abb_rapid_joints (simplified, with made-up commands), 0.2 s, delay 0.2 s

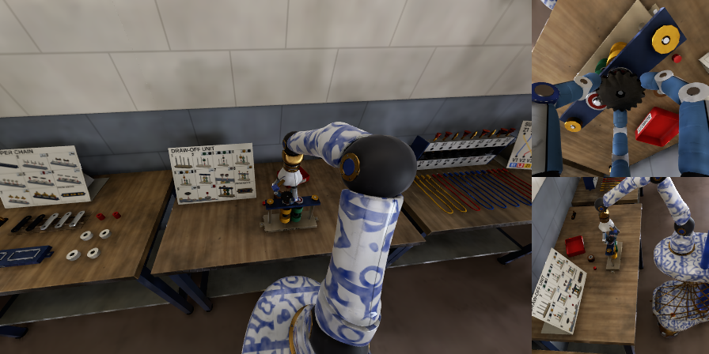R joints 18 22 25 102 -10 59 -4, 503 15 1064, -1 0 -100, 97 26 -1, 49, tips 0 -33 146, 29 16 146, -27 16 146. Torso joints 592. Base. Camera 23 145 1622, 73 -6 -68, -8 -100 0
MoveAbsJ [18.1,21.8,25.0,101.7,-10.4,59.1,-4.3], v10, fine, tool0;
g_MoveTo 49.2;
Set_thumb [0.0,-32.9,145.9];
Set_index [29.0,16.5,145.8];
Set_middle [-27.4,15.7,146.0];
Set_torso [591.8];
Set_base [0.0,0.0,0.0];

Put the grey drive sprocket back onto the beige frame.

MoveAbsJ [17.9,22.2,24.8,102.1,-10.6,58.4,-4.1], v20, fine, tool0;
g_MoveTo 34.6;
Set_thumb [0.0,-17.5,140.9];
Set_index [9.2,5.8,138.0];
Set_middle [-8.8,4.1,137.3];
Set_base [0.1,0.0,0.0];
